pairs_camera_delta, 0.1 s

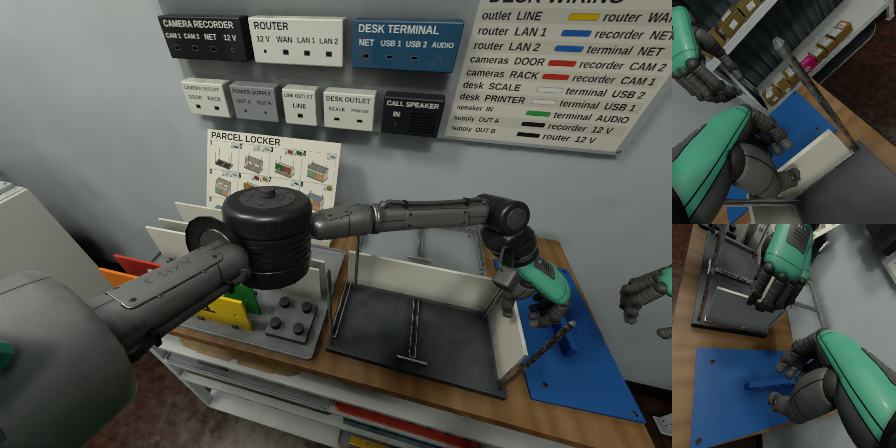R 504 160 448, 1 75 67, -70 -47 54, 25, tips 15 27 124, 21 67 126, 4 67 125, -12 67 122, -27 70 109. L 333 165 499, 2 75 66, -92 -24 31, 25, tips 15 -27 125, 21 -67 126, 4 -67 125, -12 -67 122, -27 -69 109. Base. Head 15 40. Camera 615, -1 -74 -67

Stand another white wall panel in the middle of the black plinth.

R: position x=+0 y=+0 z=+0 grip=-1 thumb thumb_x=+0 thumb_y=+0 thumb_z=+0 index index_x=+0 index_y=+0 index_z=+0 middle middle_x=+0 middle_y=+0 middle_z=+0 little little_x=+0 little_y=+0 little_z=+0 | L: position x=-1 y=-30 z=-28 rotation rx=-0.1 ry=+0.0 rz=+0.1 grip=-1 thumb thumb_x=+0 thumb_y=+0 thumb_z=+0 index index_x=+0 index_y=+0 index_z=+0 middle middle_x=+0 middle_y=+0 middle_z=+0 ring ring_x=+0 ring_y=+1 ring_z=+0 little little_x=+0 little_y=+0 little_z=+0 | base forward=+0 left=+0 turn_left=+0.0
